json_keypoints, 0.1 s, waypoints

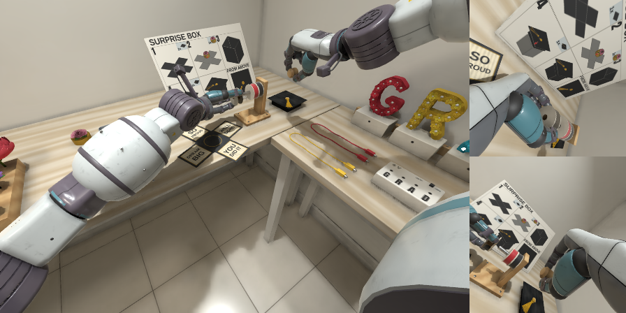R 618 -589 202, 46 -30 -84, 86 -8 50, 9, tips 23 38 153, 24 79 154, 9 56 78. L 744 -452 111, -8 -100 0, -71 6 71, 38, tips 22 -27 153, 30 -85 155, 5 -86 155. Camera 242 -52 433, 57 -46 -69, -63 -78 0
{"right": {"points": [562.7, -552.8, 302.8, 605.1, -588.2, 195.2, 630.1, -590.4, 209.7], "thumb": [23.0, 38.3, 153.0], "index": [24.0, 79.2, 154.4], "middle": [8.5, 56.1, 78.2]}, "left": {"points": [753.8, -332.4, 111.1, 723.4, -450.3, 131.5, 764.3, -453.7, 90.5], "thumb": [21.9, -27.2, 153.1], "index": [30.4, -85.4, 154.6], "middle": [5.4, -85.9, 154.9]}}

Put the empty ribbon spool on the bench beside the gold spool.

{"right": {"points": [563.3, -553.4, 303.2, 609.0, -588.5, 197.5, 626.3, -590.1, 207.4], "thumb": [25.8, 65.2, 144.0], "index": [28.0, 53.0, 144.8], "middle": [8.6, 56.2, 78.1]}, "left": {"points": [755.1, -325.2, 111.1, 729.2, -443.4, 126.3, 759.9, -446.0, 95.7], "thumb": [22.9, -43.1, 150.2], "index": [30.0, -74.0, 152.2], "middle": [6.0, -80.2, 153.2]}}
